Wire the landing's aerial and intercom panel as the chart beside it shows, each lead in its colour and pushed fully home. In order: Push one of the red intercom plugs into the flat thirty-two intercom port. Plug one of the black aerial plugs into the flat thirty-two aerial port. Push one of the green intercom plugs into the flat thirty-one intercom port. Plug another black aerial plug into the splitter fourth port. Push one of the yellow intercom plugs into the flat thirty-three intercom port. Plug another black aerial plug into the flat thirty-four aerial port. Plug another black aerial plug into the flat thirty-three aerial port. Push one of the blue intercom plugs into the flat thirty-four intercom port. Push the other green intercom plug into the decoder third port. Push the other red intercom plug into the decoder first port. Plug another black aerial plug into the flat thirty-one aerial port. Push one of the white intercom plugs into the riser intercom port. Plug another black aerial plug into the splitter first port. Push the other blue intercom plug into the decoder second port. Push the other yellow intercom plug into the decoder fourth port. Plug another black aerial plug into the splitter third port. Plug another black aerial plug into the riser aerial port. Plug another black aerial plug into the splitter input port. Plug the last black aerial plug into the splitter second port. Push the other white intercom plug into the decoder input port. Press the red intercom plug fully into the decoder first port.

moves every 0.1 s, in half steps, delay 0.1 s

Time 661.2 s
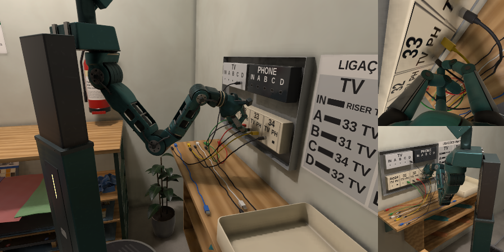C517 R558568463558580516423560479017t500530607i509505651m492505650e471584462

R522504506t500499498
hold
Rt500500499
hold
hold
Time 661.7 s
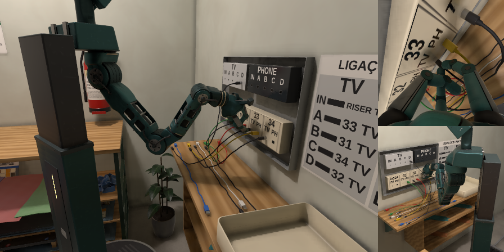C517 R558568463558580516423560479016t500529605i509505651m492505650e471584462

R514504502t500500501
R508502501
R503502500
R497502500
hold
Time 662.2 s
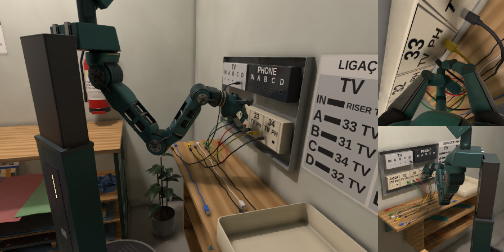C517 R558568463559580516423561479016t500529606i509505651m492505650e471585462

R499502498t500500498
hold
Rt500500499
Ri507504500m494504500
Rt500500501i509505499m491505499
Rt500500502i509505499m491505499
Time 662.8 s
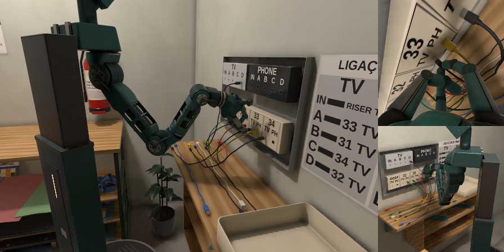C517 R558569463559579516423561479022t500529605i513507650m489507650e470585462

Ri508505500m491505499
Ri503502502m495503502
Ri500500502m499501502
Rt500500498i498499502m501499503
hold
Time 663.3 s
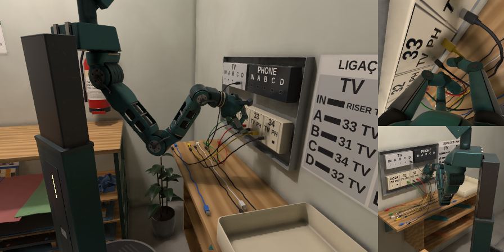C517 R558569463559579516423561479032t500529606i519511652m481511651e470585462

hold
hold
R494486499500498487500
R488474494500496473500t500500501
R480464483500498460500t500500502
R474460472501500452500
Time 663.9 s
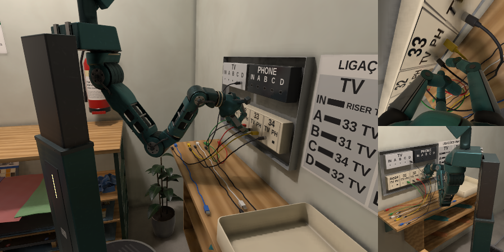C517 R556565462568571516432570478030t500529605i518510652m482510652e465589461

R468470457503508448500
R464484445505518446500
R459502438506528451500
R455516434508538457500
R451534432506546465500
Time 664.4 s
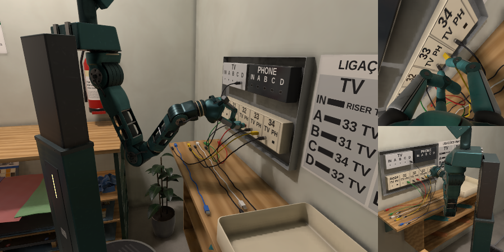C517 R548559449594534505467594487030t500529606i517510652m482510652e441601466

R447550432507552472500
R441566432510556483500
R438576431511556492500
R440578440514554499500
R442580446519550506500
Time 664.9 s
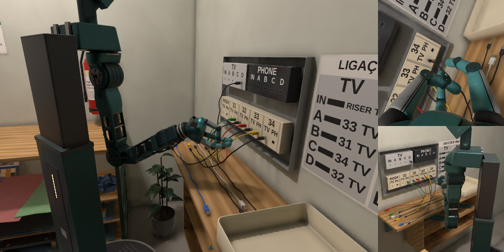C517 R532573430591519462483598507030t500529607i517510652m482510652e419605477

R446586448525548514500
R448592451530546520500
R452592453532544526500
R458586457531540532500
R469578466529532536500
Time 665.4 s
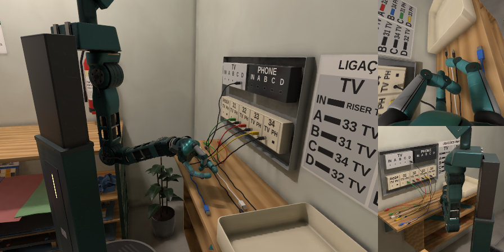C517 R517597416564543437477590538030t500529607i517510652m482510652e416605478

R479570476528524537500
R489554486522516533500
R495538494518510527500
R498520497510506517500
R499506498505502506500
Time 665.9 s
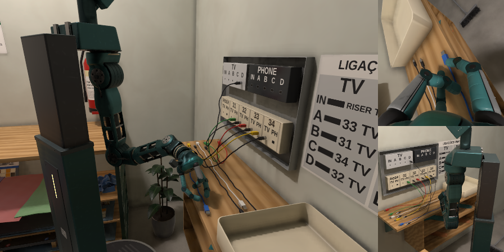C517 R513612411538571440463571560030t500529606i517510652m482510652e425604475

hold
hold
R508500487
R516502475
R518512474
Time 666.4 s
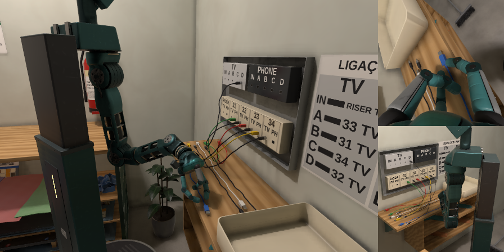C517 R513613409537572441462570561030t500529606i517510652m482510652e427604474

R514524482
R506530491
R500528497
R499518498
hold
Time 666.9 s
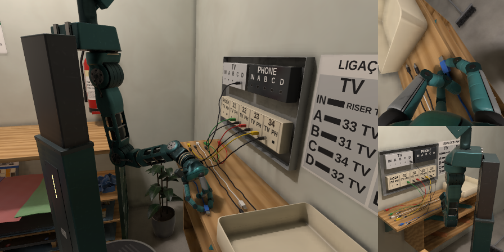C517 R516618406537571440462570561029t500529607i517510652m483510652e428604474

Ri500500501m500500501
R500506500501500502500i501501502m499500502
Ri502501503
Rm497501503
Ri504502502m496502502
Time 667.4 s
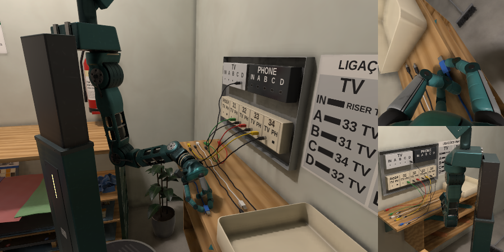C517 R516618406537571441462570561028t500529607i516509653m484509653e428604474

hold
R500506497
hold
hold
hold
hold
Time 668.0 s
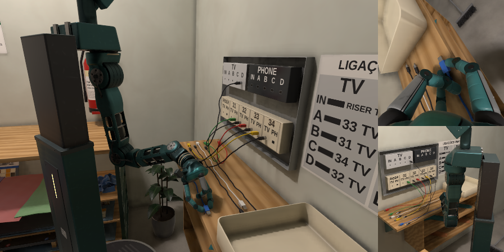C517 R516618406537572441462570561028t500529607i516509653m484509653e428604474

Ri491495499m509495499
Ri485491494m515491494
Ri486492494m514492494
R500504500i489494494m511495494
Rm511495495
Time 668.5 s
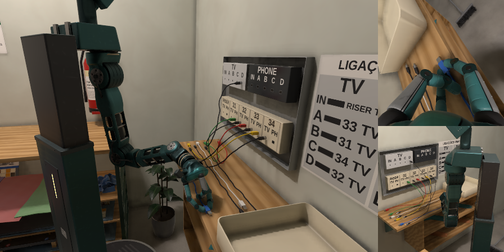C517 R516619406537572441462570561024t500529606i513508653m487508653e428604474

Rm511495495
Rm511495495
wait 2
R500496500
R500486500
R500474500
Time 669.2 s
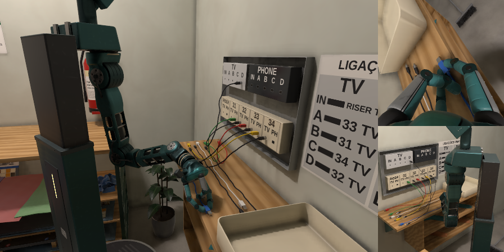C517 R516618406537572441462570561024t500529606i513508653m486508653e428604474

R500466500
R498464501
R498464501
R500478500
hold
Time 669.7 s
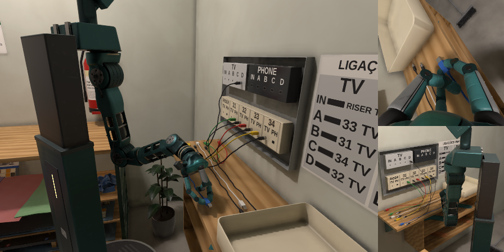C517 R515610406537572441462570561024t500529607i513508653m486508653e430604473

hold
hold
hold
R500490503496496491500
R499480506491490482500
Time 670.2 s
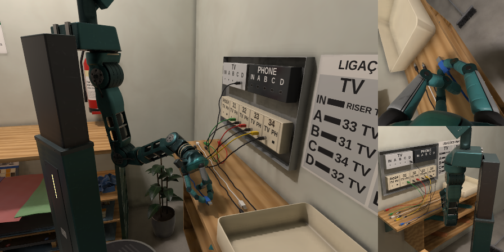C517 R516609406539570440463571560024t500529607i513508653m486508653e429604473

R500468510485486474500
R502460513482480466500
R508454517481474464500
R516450518482470466500
R526448521483464468500
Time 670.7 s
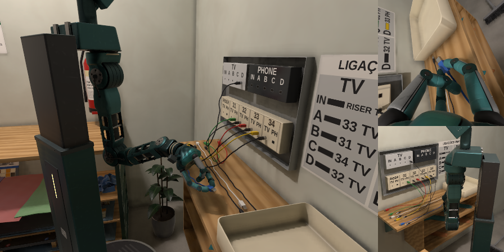C517 R518597410567546442476588542024t500529606i513508653m486508653e418605477

R533450520483460470500
R540450520485458476500
R546448518486456481500
R550448517486452488500
R553450518486450495500
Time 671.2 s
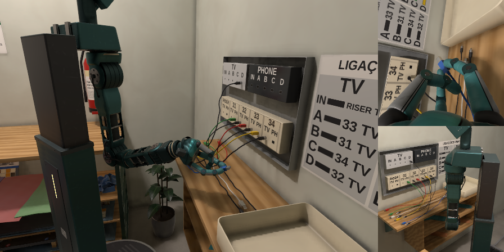C517 R530583415592524469482596521024t500529607i513508653m486508653e422605474

R556456515488450501500
R559458516488452507500
R561462514488452514500
R560464513488454521500
R558468514488458527500
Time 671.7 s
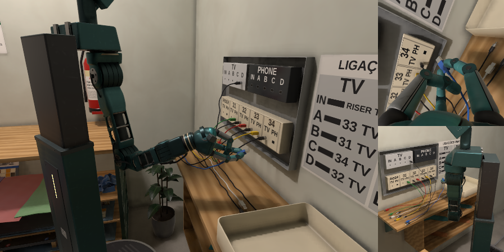C517 R546573420595531508468595500024t500529607i513508653m486508653e441599456

R556474515487462532500
R556478515488468537500
R552480513490472540500
R548484514493478540500
R541488514493486538500
